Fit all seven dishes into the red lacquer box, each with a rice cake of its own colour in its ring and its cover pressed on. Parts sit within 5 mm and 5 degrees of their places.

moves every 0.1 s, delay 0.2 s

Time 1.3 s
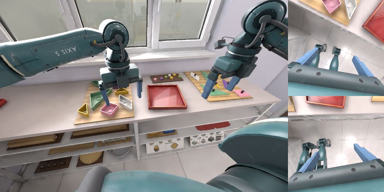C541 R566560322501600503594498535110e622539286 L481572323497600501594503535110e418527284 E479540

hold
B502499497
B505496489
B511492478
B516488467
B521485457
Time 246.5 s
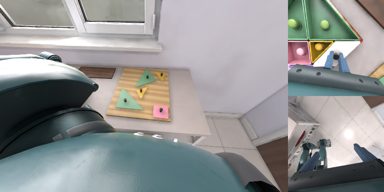C550 R613557217503600500575498434110e608536151 L396620358491599514594504533017e383533285 E540550

hold
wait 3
L500499500
L501498500
L500496499
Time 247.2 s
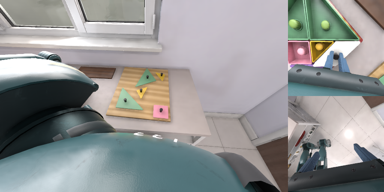C550 R613557217503600500575498434110e608536151 L395620358491599514594504533017e383533285 E540550

L500495499
L500494500
L500494501
L500496500
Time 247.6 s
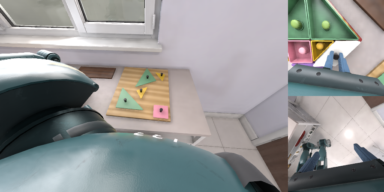C550 R613557217503600500575498434110e608536151 L396618358491599514594504533017e383533284 E540550

L500497499
L500498500
hold
hold
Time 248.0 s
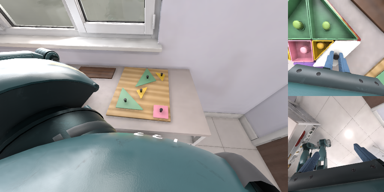C550 R613557217503600500575498434110e608536151 L395616358491599514594504533017e383532284 E540550

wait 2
L499501500
hold
L500503500
L500504501
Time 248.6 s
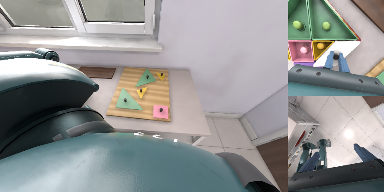C550 R613557217503600500575498434110e608536150 L395616358491599514594504533017e383532284 E540550

L499505501
L500506501
L500506500
L500505500
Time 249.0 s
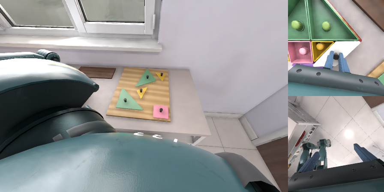C550 R613557217503600500575498434110e608536151 L395619359491599514594504533017e383532285 E540550

L500503501
L501502501
hold
hold
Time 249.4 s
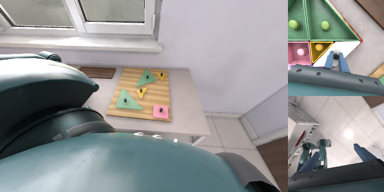C550 R613557217503600500575498434110e608536150 L395620359491599514594504533017e383533286 E540550

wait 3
L499500499
hold
L500500499
L501499499
hold
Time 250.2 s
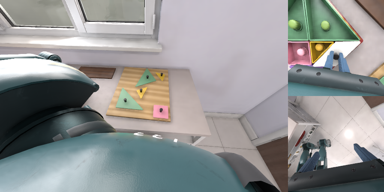C550 R613557217503600500575498434110e608536151 L395620359491599514594504533017e383533286 E540550

hold
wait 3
L500501500
hold
L501501499
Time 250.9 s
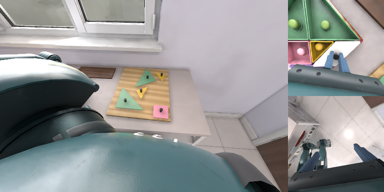C550 R613557217503600500575498434110e608536151 L395620358491599514594504533017e383533286 E540550

L501502499
L500502500
L500502500
L500503500
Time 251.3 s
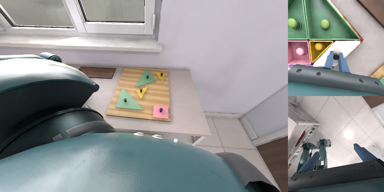C550 R613557217503600500575498434110e608536151 L396621358491599514594504533017e383533286 E540550

L500503500
L500505500e500505501
Re500501500 L500506500
L499508500
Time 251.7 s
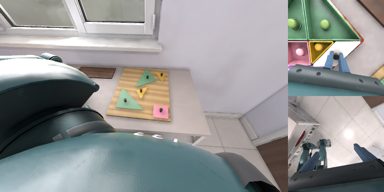C550 R613557217503600500575498434110e608536151 L395621359491599514594504533017e383533286 E540550

L499510500
L500513500
L500515499
L500516499
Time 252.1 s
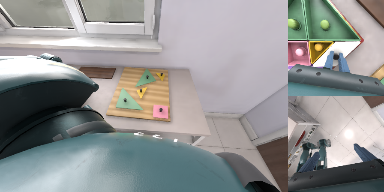C550 R613558217503600501575498434110e608536151 L395622359491598515594504533017e383533287 E540550

L501517499
L500518499
L500519498
hold
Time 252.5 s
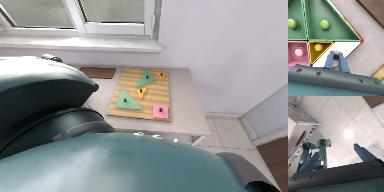C550 R613558217503600501575499434110e608536151 L395622360491598516594503533017e383533287 E540550

hold
hold
hold
hold
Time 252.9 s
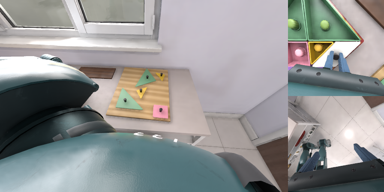C550 R613558217503600501575498434110e608536151 L395622360491598516594503533017e383533287 E540550

L501519498
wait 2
L501518498
L501517498
L501515498
L501513498
L501511498
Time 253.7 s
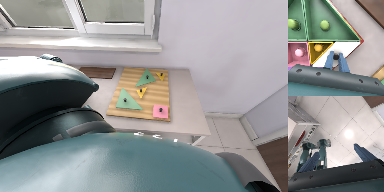C550 R613558217503600501575498434110e608536151 L395622360491598516594503533017e383533287 E540550

L501509498
L501507498
L501504498
L501502498
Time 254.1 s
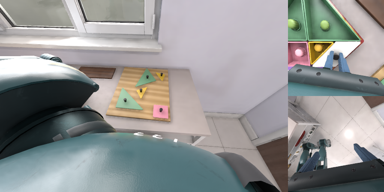C550 R613557217503600500575498434110e608536151 L395622359491598515594503533017e383533286 E540550

L501500499e500503500
Re500499499 L501498499
L501496499
hold
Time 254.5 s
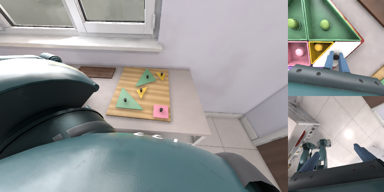C550 R613556217503600500575498434110e609536151 L395621358491599514594504533017e383532286 E540550

L501499500
L501498500
hold
L501499499
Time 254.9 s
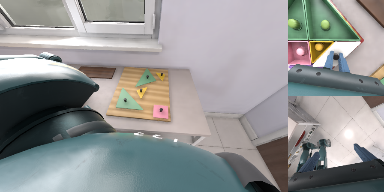C550 R613557217503600500575498434110e609536151 L395621358491599514594504533017e383533286 E540550

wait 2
L501500500
L501501500
L501502500
L501503500
L501503500
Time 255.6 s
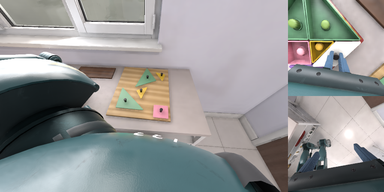C550 R613557217503600500575498434110e609536151 L395621358491599514594504533017e383532286 E540550

L501503500
hold
L501501500
hold
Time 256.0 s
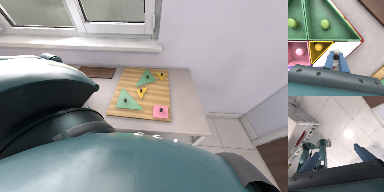C550 R613557217503600500575498434110e609536151 L395622358491599514594504533017e383533286 E540550

hold
hold
L500500500500500500516
L500499500
hold
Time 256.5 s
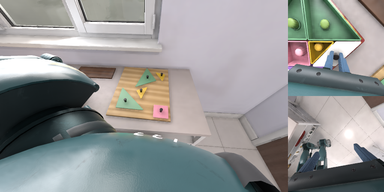C550 R613557217503600500575498434110e609536151 L396622358491599514594504533017e383533286 E540550

hold
hold
hold
hold
L499500500
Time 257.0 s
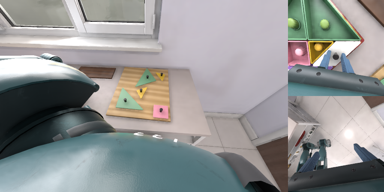C550 R613557217503600500575498434110e608536151 L396622358491599514594504533033e383533286 E540550

hold
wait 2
L500498500e499503497
L500496500
L500492500
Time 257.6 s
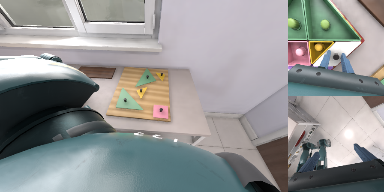C550 R613557217503600500575498434110e608535150 L395622358491599514594504533033e383533286 E540550

L500487499
L501484499500499500500
L504484499500497499500
L509486499499494499500
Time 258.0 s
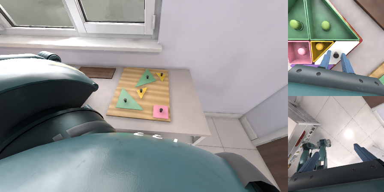C550 R613558217503600500575498434110e608535150 L395618358491599514594504533033e383532284 E540550

L513489498499491500500
L516494498499487500500
L518498497499485500500e501502505
Re501502501 L520501496499484499500
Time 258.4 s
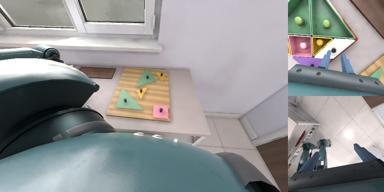C550 R613558217503600500575498434110e608535150 L400612357490599512590504543033e383531284 E540550

L521501495499483499500
L522501495499482499500e501502508
L523501495499483499500
L524501496499483499500
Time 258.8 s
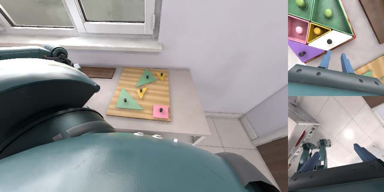C550 R613557217503600500575498434110e608536151 L408612356489599509578503562033e383531287 E540550

L523502496499483499500
L523502496500483499500
L522501496500482499500
L522501496499482498500
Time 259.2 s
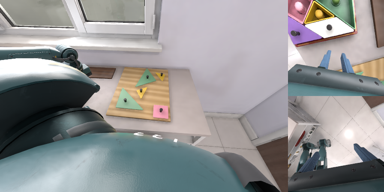C550 R613557217503600500575498434110e608536150 L419613354488599504557503582033e385532292 E540550

L522501495499483498500
L521501494500483499500e503505509
Re500500500 L522501495500483499500e503507510
L523501496500483498500
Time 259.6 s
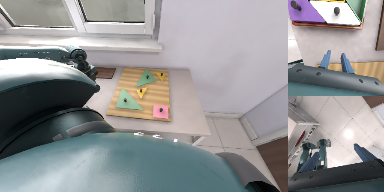C550 R613557217503600500575498434110e609536151 L429613352490599500533503594033e386533297 E540550

L523502496500483498500
L522502496500483499500
L523501496500482499500
L524502497500482498500
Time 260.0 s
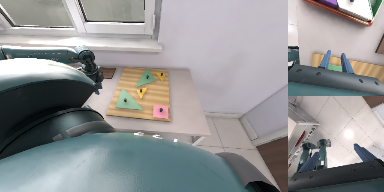C550 R613557217503600500575498434110e608536151 L439614350492600498508503600033e388535303 E540550

L524502497500483498500
L523502497500483499500
L523502496500483499500
L523502496500483498500
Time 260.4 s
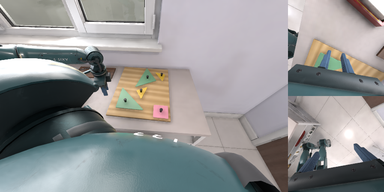C550 R613557217503600500575498434110e608536150 L450614349495600496481503598033e392537310 E540550

L522501496501483498500
L521501496501483499500
L522501496501484499500
L521504496500487499500
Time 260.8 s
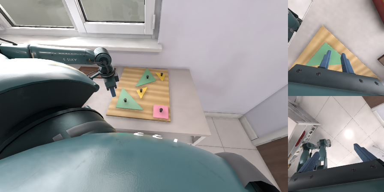C550 R613557217503600500575498434110e608536150 L458615348498600496459503591033e394538314 E540550

L518507497500490499500
L515511498500493499500
L512514498
L509514499500499500500
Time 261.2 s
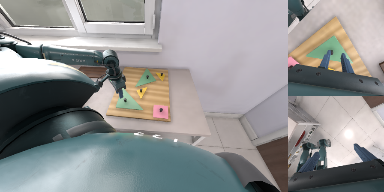C550 R613557217503600500575498434110e608536151 L468617346500600496440503580033e400540322 E540550

L506512500
L505508500
L503505499
L501502500
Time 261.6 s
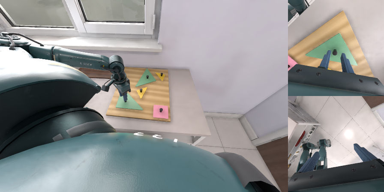C550 R613557217503600500575498434110e608536150 L471622346500600496439503579033e403541325 E540550

L501501501
hold
L500500500
hold
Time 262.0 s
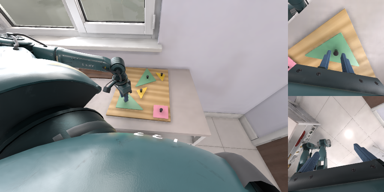C550 R613557217503600500575498434110e608536151 L472624346500600496439503579033e404542326 E540550

hold
L500502500
L500504500
L499507500
L498510499
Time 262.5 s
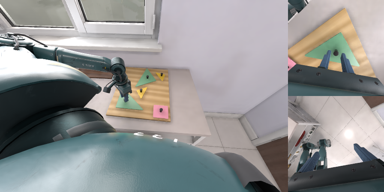C550 R613557217503600500575498434110e608536151 L472625346500600496439503579033e404542326 E540550

L499512499
L500511499
L500508500
L500505500
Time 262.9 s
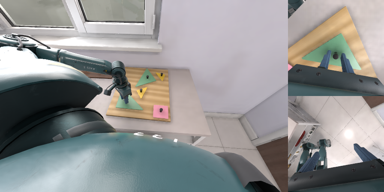C550 R613557217503600500575498434110e608536150 L472629346500600496439503579033e405543327 E540550

hold
hold
hold
L500500500500500500468
hold
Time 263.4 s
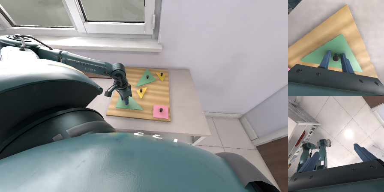C550 R613557217503600500575498434110e608536151 L472631346500600496439503579033e405543327 E540550

hold
hold
hold
hold
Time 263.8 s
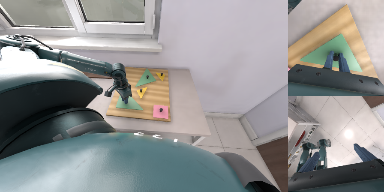C550 R613557217503600500575498434110e608536151 L472631346500600496439503579017e405543327 E540550

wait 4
L500498501
L500495501
L500491501
L500486500
L498482501500499500500
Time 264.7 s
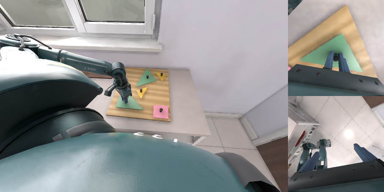C550 R613557217503600500575498434110e608536150 L472629346500600496439503579017e405543327 E540550

L495481502
L489482503500498500500
L483485504500496500500
L475488506500494500500
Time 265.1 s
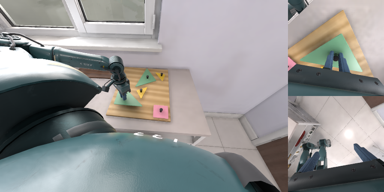C550 R613557217503600500575498434110e608536150 L469621347500600496438503578017e401540323 E540550

L469491509500494500500e482496477
Re500500500 L466493510500493500500e483497476
L465494511500493500500e485497476
L464495511501493500500
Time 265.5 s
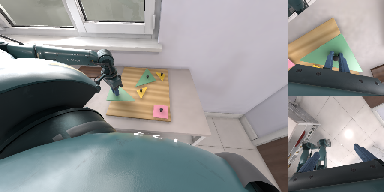C550 R613557217503600500575498434110e609536151 L457616350501600496430503572017e394538313 E540550

L463496510500492501500
L463495510500492501500
L462496510500493500500
L461497510500493500500e492499482
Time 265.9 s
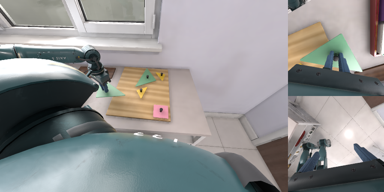C550 R613557217503600500575498434110e609536151 L441614355501600497423503563017e389536304 E540550

L462497511500493500500
L463497512501492500500
L463497513501492501500
L464497512500492501500
